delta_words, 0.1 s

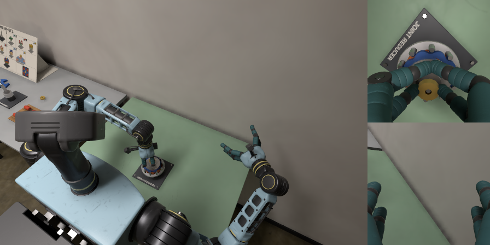R 236 683 524, -30 20 93, 83 -42 35, 112, tips 19 -66 131, 19 66 131, -19 66 131, -19 -66 131. L -140 899 556, 0 100 0, -24 0 97, 0, tips 19 7 126, 19 -2 124, -19 -19 131, -19 18 131. Base. Camera 997, 2 75 67, 100 -3 0

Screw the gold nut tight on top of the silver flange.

R right 0 tipaway 0t500500500i500500500m500500500r500500500 L right 1 up 1 away 12 cw 36t500484490i500523482m500542470r500458471 B500500500
